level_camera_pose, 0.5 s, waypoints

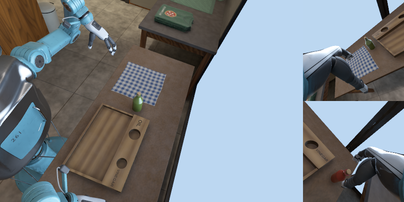R -79 682 22, 0 100 0, 98 0 -18, 79, tips 15 1 125, 21 94 126, 4 95 125. L -163 572 679, 0 100 0, -98 0 18, 96, tips 15 12 123, 21 -106 124, 4 -106 125. Base. Camera 827, 13 82 56, 99 -15 0
R480671255500600500598500482079t500500500i500500500m500500500 L459643420500600500402500518096t500500500i500500500m500500500 B500500500

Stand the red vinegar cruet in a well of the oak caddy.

R480672255500600500598500482081t500499499i500502500m500498500
